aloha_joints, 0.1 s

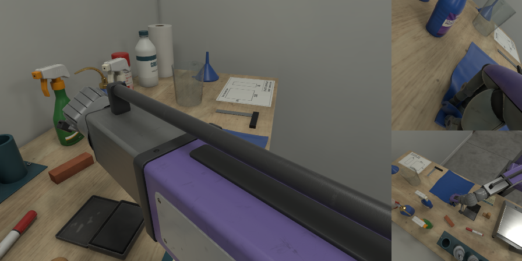R joints 31 87 127 -34 -70 67, 583 -423 17, 0 0 -100, -2 -100 0, 8, tips 14 34 122, 21 60 122, 4 54 123, -13 48 120, -28 52 107. Torso joints 650. Camera 278 4 405, 27 -82 -50, -95 -31 -1
[0.542, 1.517, 0.127, -0.586, -1.223, 1.176, 0.09, 0.014, 0.034, 0.122, 0.021, 0.060, 0.122, 0.004, 0.054, 0.123, -0.013, 0.048, 0.120, -0.028, 0.052, 0.107, 0.650]

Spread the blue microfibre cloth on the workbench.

[0.550, 1.533, 0.128, -0.580, -1.226, 1.153, 0.00, 0.015, 0.041, 0.122, 0.021, 0.055, 0.121, 0.004, 0.049, 0.123, -0.013, 0.048, 0.119, -0.028, 0.051, 0.107, 0.650]
